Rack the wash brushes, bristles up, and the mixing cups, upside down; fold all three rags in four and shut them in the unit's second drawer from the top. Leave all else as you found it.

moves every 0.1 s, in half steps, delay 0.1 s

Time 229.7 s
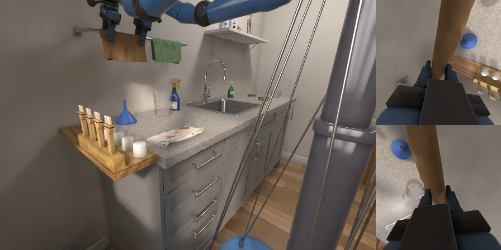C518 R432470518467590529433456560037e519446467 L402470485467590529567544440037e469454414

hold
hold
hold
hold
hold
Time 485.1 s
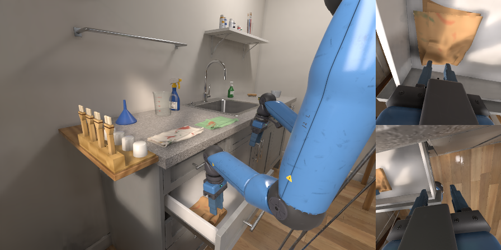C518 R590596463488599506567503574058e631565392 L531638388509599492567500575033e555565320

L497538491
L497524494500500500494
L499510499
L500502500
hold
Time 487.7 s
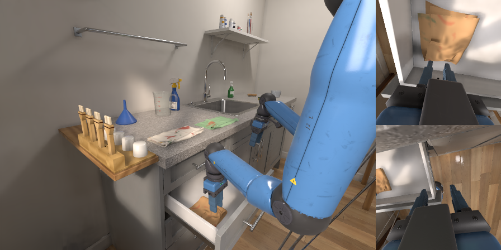C518 R590596462488599506567503574058e631565392 L530629389506600495567500575040e556565318

L495420518511500512500
L497416520511500512507
L497414520511500512500
L497418520510500513503
L498436516507500510500
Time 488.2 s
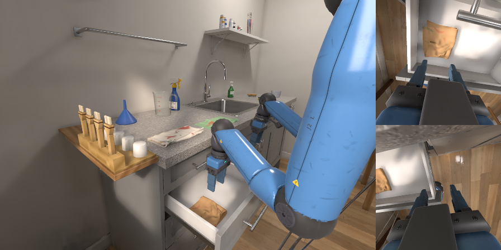C518 R590596462488599506567503574058e631565392 L529606394494600506567499575059e556565317

L498456513506500506500
L498478507
L499494501501500501500
hold
hold
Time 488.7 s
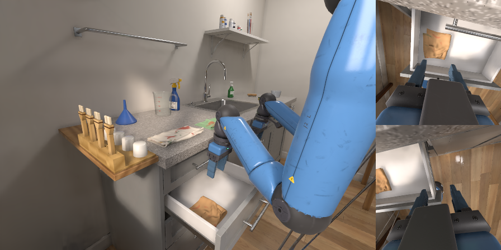C518 R590596463488599506567503574058e631565392 L528598396490599509567500575059e556565319

R500498500 L500498500
R500492500e500492500 L500492500e500492500
R500480500e501480499 L500480500e500480500
R500468500e501466499 L500468500e500466500
R500456500e500460500 L500456500e500460500
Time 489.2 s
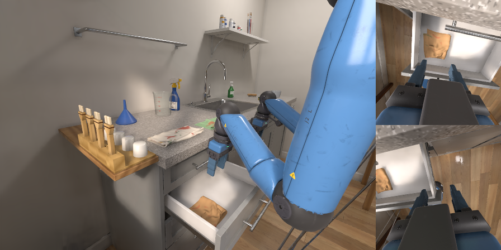C518 R590592463488599506567503574058e631561392 L528594396490599509567500574059e556561319

R500446500e498458504 L500446500e498458504
R500448500e499460501 L500448500e500458503
R500458500e500460500 L500458500e500460500
R500462500e501460499 L500462500e500460500
R500462500e501460499 L500462500e500460500
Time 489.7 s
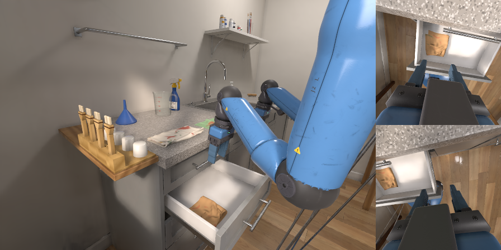C518 R590580463488599506567503574058e631552392 L528582396490599509567500575059e556552319

R500458500e500460500 L500458500e500460500
R501458499e501460499 L500458500e500460500
R500460500e501460499 L500460500e500460500
R500462500e501460499 L500460500e500460500
R500460500e500460500 L500460500e500460500
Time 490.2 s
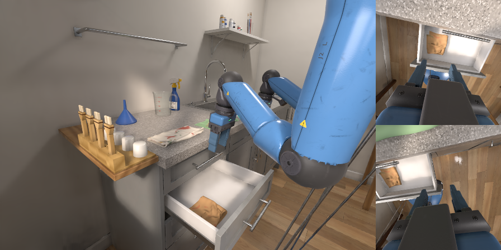C518 R590568463488599506567503574058e631539392 L528569396490599509567500575059e556538319

R500464500e500460497 L500466500e500460497
R500476500e503464494 L501478499e502464496
Re503480494 L501490499e502480496
hold
hold
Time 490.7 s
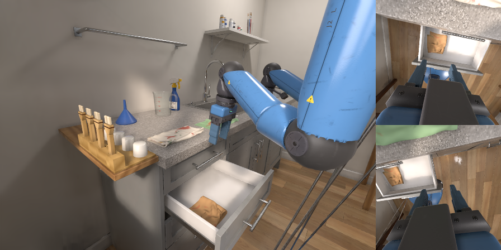C518 R590563462488599506567503574058e631531392 L529564396490599509567500574059e556531318

hold
hold
R487496507 L488496511
R471496513500502497500 L474496522499500499500
R453496526 L459494539497500497500
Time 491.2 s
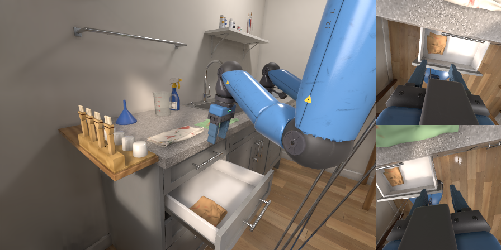C518 R588562463489599506568503574058e630531393 L527564398490599509567500575059e556531320

R435496537499502496500 L446490551497500497500
R430496542499502496500 L442490558497500497500
R430498542499502496500 L440492559496500496500
R430498539497502497500 L441494556496500496500
R430498536497502497500 L439496555497500497500
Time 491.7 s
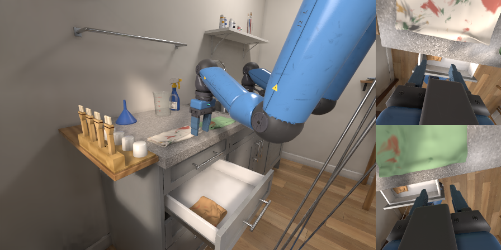C518 R570562473493600505569501572058e620529407 L512562412494600505567500575059e547527337

R433500536499502496500 L442502552497500497500
R435504537497502494500 L445508552496500496500
R434508538496502496500 L443512554497500494500
R435512537494504497500 L441512554497498494500
R450510528496502496500 L454508541497500497500
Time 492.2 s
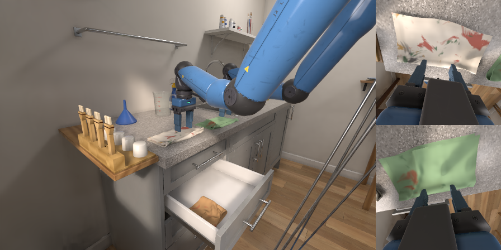C518 R551564484498600502571500571058e605522422 L495564427499600502566499575059e535517355

R466506519497502497500 L470504526499500499500
R484500507 L486502511
hold
hold
hold
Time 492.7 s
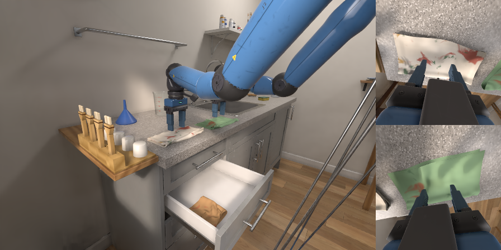C518 R544565487500600500572500570058e598517428 L489565432501600500566499575059e529510363

R499508501 L501506501
R497516500 L501512501
R497522497 L503520500
R499528496 L504524499
R500524494 L504520499
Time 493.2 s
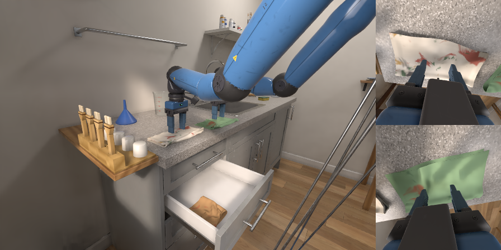C518 R544569487500600500572500570058e598517428 L490569432501600500566500575059e529511362

R502516496 L503512500
L503506500
R500502500 L500502500
hold
hold
hold
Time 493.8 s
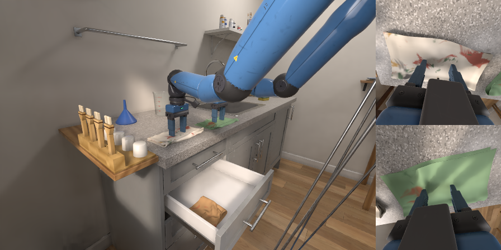C518 R544572486500600500572500570058e598517427 L490572432500600500566500575059e530511362

R500502500 L500502500
R500506500 L500506500
R500506500 L500506500
R500506500 L500506500
R501506499 L500508500
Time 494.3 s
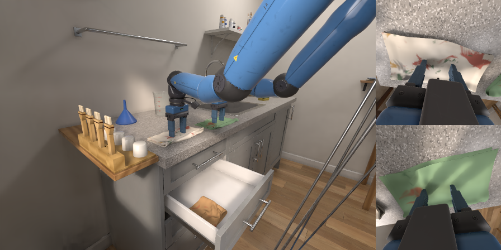C518 R544573486500600500572500570058e598517427 L490573432500600500566499575059e529511362

R501506499500498500494 L501508499500500500493
R500506500
R499506501500500500494
R500508500 L500508500
R500508500
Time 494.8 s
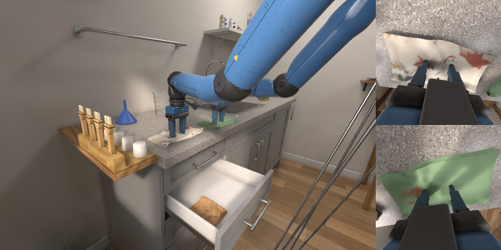C518 R544574486500600500571500570052e598517427 L490573432500600501566499575052e529511362

hold
R500508500500500500493 L500508500499500499493
hold
hold
hold
R500508500499500499493 L500508500500500500494
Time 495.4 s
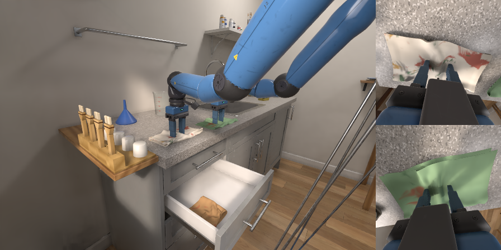C518 R544574486499600500571500570045e598517427 L490573432501600500566499575045e529510363

hold
hold
L500510500
R500508500500500500493 L500510500500500500493
hold
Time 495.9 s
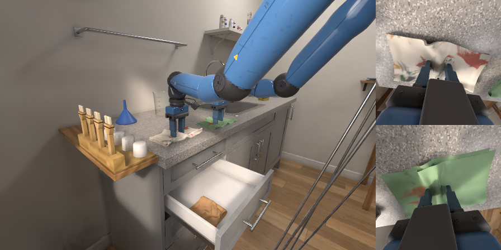C518 R544574486500600500571500570032e598517427 L490573432500600501566499575033e529510363

L501508499
hold
R500510500499500499494 L501510499499500499493
hold
R501508501 L500508500
hold
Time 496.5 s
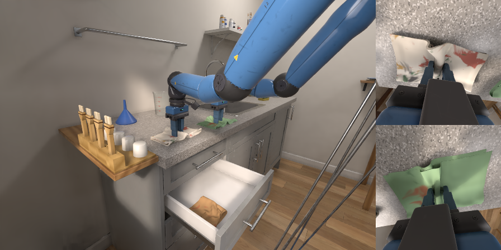C518 R544574486500600500571500570026e598517427 L490573432500600501566499575026e529510363

R500508500500502500493 L501508499499500499493
hold
R500508500500500500493 L500510500500500500494
hold
R500508500500500500495 L501508499497500500494
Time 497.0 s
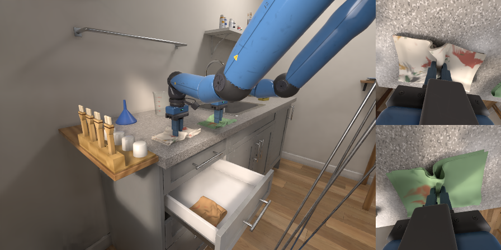C518 R544574486499600500572500570013e598517427 L490573432500600501566499575014e529510363

hold
R500510500499500499495 L500510500500500500495
R500510500499500499495 L500510500500500500495
L501508499499500499495
R500508500 L500508500499500499495
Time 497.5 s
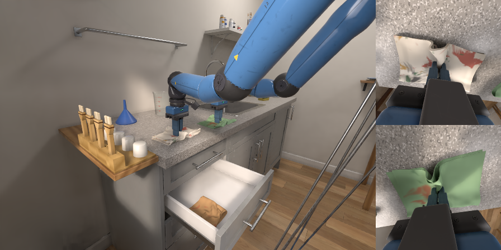C518 R544574486500600500572500570007e598517427 L490573432500600500566500575009e529510363

L500510500500500500495
hold
hold
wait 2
R500504500 L500504497
R500498500 L500498497
